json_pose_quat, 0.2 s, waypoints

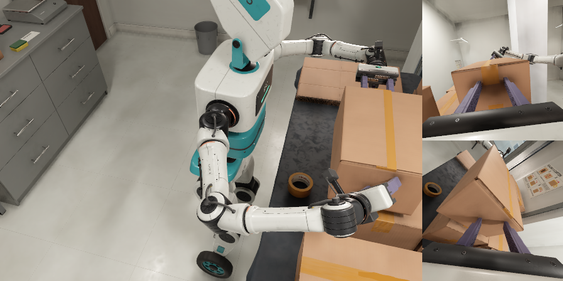R 545 -318 503, 38 81 -44, 69 7 72, 63. L 509 34 506, 10 -100 0, -100 -10 0, 64. Base. Camera 381 -966 1248, -30 63 -71, 92 38 -6
{"right": {"position": [0.545, -0.318, 0.503], "rotation": [0.052, -0.435, -0.729, -0.527], "gripper": 0.063}, "left": {"position": [0.509, 0.034, 0.506], "rotation": [0.473, 0.525, -0.476, 0.523], "gripper": 0.064}, "base": [0.000, 0.000, 0.000]}

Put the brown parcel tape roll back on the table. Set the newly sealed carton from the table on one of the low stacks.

{"right": {"position": [0.559, -0.321, 0.504], "rotation": [0.063, -0.428, -0.729, -0.531], "gripper": 0.064}, "left": {"position": [0.524, 0.031, 0.507], "rotation": [0.471, 0.524, -0.476, 0.526]}}
